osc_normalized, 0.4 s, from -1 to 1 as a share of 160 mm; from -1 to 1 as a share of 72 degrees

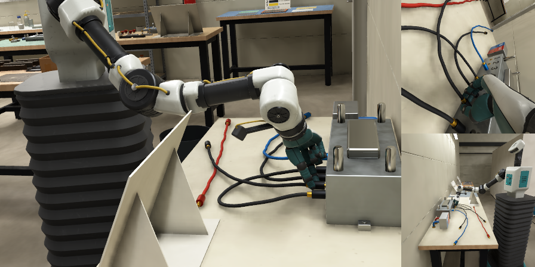R 540 -464 58, 33 -22 -92, 23 96 -15, 11, tips 16 33 124, 24 58 125, 6 60 126, -10 42 57, -22 41 51. Base. Camera 322 -1542 521, -1 96 -29, 100 -1 -9

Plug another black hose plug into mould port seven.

[-0.003, 0.001, 0.001, 0.000, 0.000, 0.000, 0.29, -0.006, -0.120, 0.028, 0.007, 0.094, 0.013, 0.002, 0.101, 0.016, 0.001, -0.011, 0.033, 0.003, -0.004, 0.032, 0.000, 0.000, 0.000]
